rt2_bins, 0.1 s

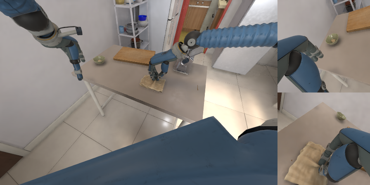R 601 -334 36, 1 1 -100, 69 72 1, 0, tips 28 67 196, 38 91 199, 7 88 198, -22 88 193. L 697 136 167, 0 0 -100, -100 0 0, 154, tips 26 17 196, 37 -167 198, 7 -168 200, -22 -169 194. Camera 93 -29 521, 63 -21 -75, -32 -95 0

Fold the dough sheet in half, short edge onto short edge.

0 128 128 131 128 128 128 255 128 128 128 128 128 128 128 128 128 128 128 128 128 128 128 128 128 128 0 128 128 128 128 128 128 128 128 128 128 128 128
